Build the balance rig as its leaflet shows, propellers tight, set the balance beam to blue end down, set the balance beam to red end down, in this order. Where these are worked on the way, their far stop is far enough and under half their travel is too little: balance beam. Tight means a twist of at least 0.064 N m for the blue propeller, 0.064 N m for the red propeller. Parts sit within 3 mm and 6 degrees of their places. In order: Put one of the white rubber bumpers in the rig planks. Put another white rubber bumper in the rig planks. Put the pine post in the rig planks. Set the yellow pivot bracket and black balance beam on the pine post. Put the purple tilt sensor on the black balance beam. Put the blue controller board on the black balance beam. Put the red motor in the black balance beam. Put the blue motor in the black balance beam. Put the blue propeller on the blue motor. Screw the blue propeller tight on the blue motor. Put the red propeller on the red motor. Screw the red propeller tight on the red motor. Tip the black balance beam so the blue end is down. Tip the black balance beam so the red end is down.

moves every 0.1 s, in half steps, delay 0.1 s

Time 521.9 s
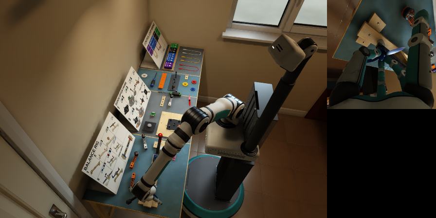C549 R483816370507594534537466586015t500484646i599468640m507512645r490513646l411471645e538695405

Rt500491501i510497492m510511501l484495490
Rt500495500i507497493m504505501r497505501l488496491
Rl493498494
Ri504499496m499499500l494498495
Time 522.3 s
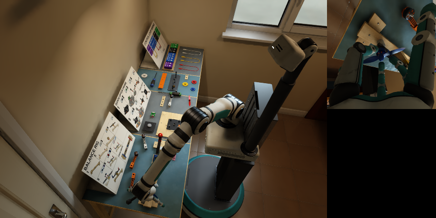C549 R483816370507594534537466586040t500473647i608465633m518524646r484522646l393465635e538695405

hold
R503496501m499499500
R503494501i505498495l499500499
R504492498
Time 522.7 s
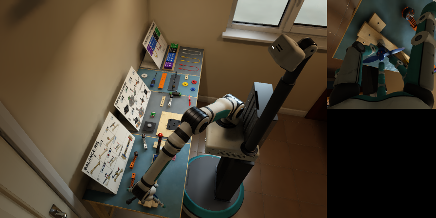C549 R483816370507594534537466586040t500473646i608465633m517523646r484523647l388463630e538695405

R504490498
R502488499i502499498
R500490500
hold
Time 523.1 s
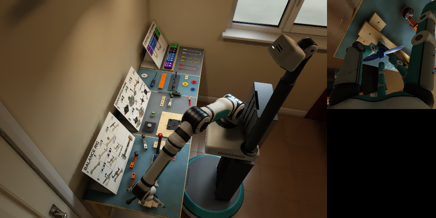C549 R483814369507594534537466586039t500473646i609464633m516522646r484523647l387463629e538695405

R501496502
Ri504499496
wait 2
R503494501
R502492499500496500500
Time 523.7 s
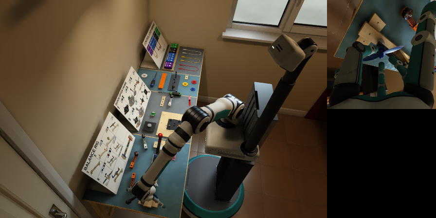C549 R482813369507594534537466586039t500473646i609465633m516522646r484523647l387463629e538694405

R502494499499480494500
R503496501497462486500
R503498501495438478500
R501498502494418471500
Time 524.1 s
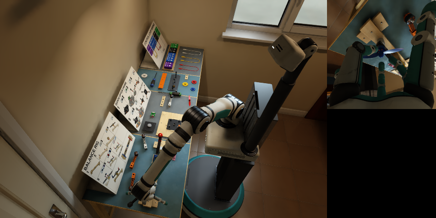C549 R482813369507594534515465592039t500473646i609465633m516522646r484523647l387463629e539694405

R504498503493412468500
R504498503493410468500
R502498504493410468500
R503498501494410467500
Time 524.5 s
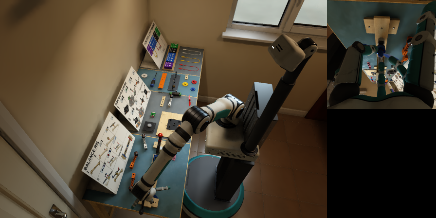C549 R482813369507594534446475580039t500473646i609465633m516522646r484523647l387464629e539694405

R503498501494410467500
R503498501494410467500
R504496503493412468500
R504496503493412468500
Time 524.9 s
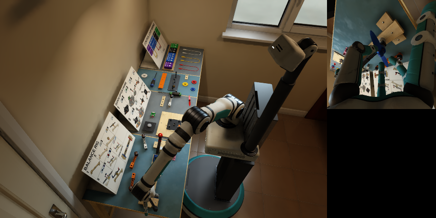C549 R482813369507594535404497527039t500473646i609465633m516522646r484523647l387464629e539694405

R501496502494410467500
R503498501494410467500
R503498501493410468500
R504496503493410468500
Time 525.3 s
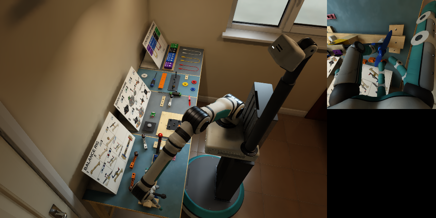C549 R483813369507594535411522459039t500473646i609465633m516522646r484523647l387464629e539694405

R504498503494410467500
R504498503494410467500
R503498501493410468500
R501496502493412468500
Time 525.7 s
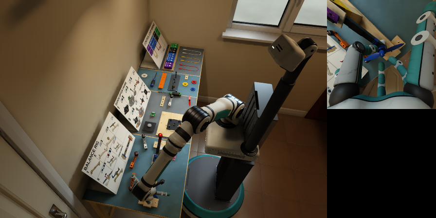C549 R483813369507594534465535413039t500473646i609465633m516522646r484523647l387464629e539694405

R502498504494412467500
R501498502494410467500
R503498501493410468500
R503498501493410468500
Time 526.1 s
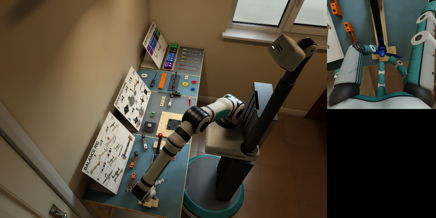C549 R482813369507594534537530412039t500473646i609465633m516522646r484523647l387464629e539694405

R503498501493410468500
R503498501493410468500
R501496502493410468500
R502496504493410468500
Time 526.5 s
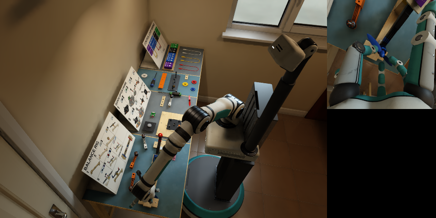C549 R482813369507594534590509457039t500473646i609465633m516522646r484523647l387464629e539694405

R504498503493410468500
R503498501494412470500
R503498501495424473500
R503498501495438478500
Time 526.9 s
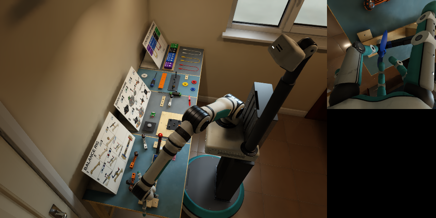C549 R482812369507594534596485523039t500473646i609465633m516522646r484523647l387464629e539694405

R503498501495452482500
R504498503498466487500
R502500504499482494500
R502504504
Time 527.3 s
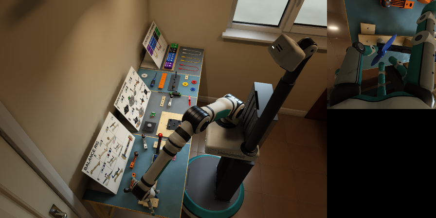C549 R483813369507594534581475553039t500473646i609465633m516522646r484523647l387464629e539694405

R503508505
R505508504
R504506503
R504502503
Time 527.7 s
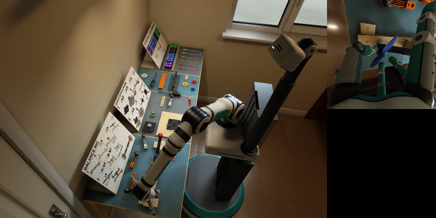C549 R483815370507594534581475553039t500473646i609465633m516522646r484523647l387464629e538695405

hold
R503498501
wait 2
Rt500501500m499499500r501498500
Rt500504500m497496500r503496500
hold
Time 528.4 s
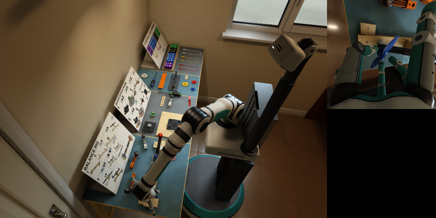C549 R483815370507594534581475553038t500473646i609465633m516522646r484522647l387464629e538695405

Rt500504500m497496500r503496500
Rt500504500m497496500r503495500
Rt500504500m497496500r503495500
Rt500504500m497496500r503495499
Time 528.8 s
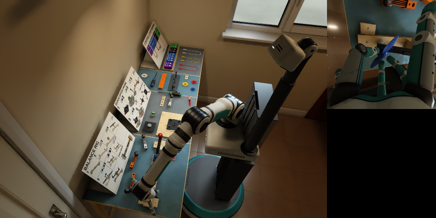C549 R483815370507594534581475553027t500478646i609465633m513517647r487518647l387464629e538695405

Rt500504500m497496500r504494499
Rt500504500m497496500r504494499
Rt500504501m497496500
Rt500504500m497495499r503495499
